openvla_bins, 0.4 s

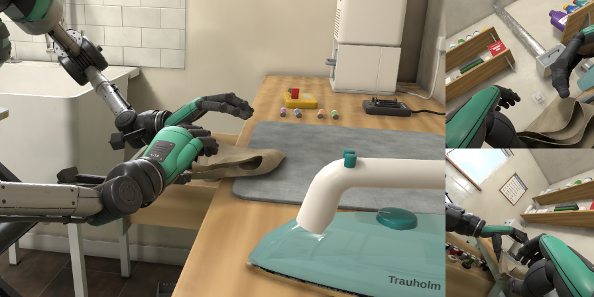R -55 24 818, 36 30 88, 27 -94 21, 32, tips 15 23 124, 21 70 125, 4 70 125, -12 70 122, -28 72 109. L 16 -20 900, 83 51 -21, -39 82 42, 88, tips 15 5 124, 21 -99 126, 4 -98 125, -12 -99 122, -27 -95 107. Camera 471, 3 -95 -31

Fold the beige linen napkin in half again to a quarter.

122 131 115 128 128 128 85 128 128 128 128 128 128 128 128 128 128 128 128 128 128 128 128 128 128 128 128 128 234 128 128 128 128 128 128 128 128 128 128 128 128 128 128 128
